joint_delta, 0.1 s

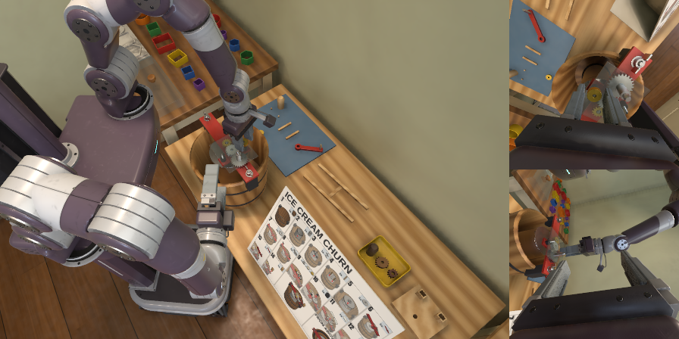R joints 14 29 44 103 -107 -91 93, 330 -36 391, -6 100 0, 0 0 100, 94. L joints -4 13 40 110 0 18 154, 359 168 264, 0 0 -100, -50 -87 0, 35. Torso joints 826. Base. Camera 504 -405 1078, -11 50 -86, 99 9 -8

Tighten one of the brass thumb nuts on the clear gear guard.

L500501499499500501497500 B500500500
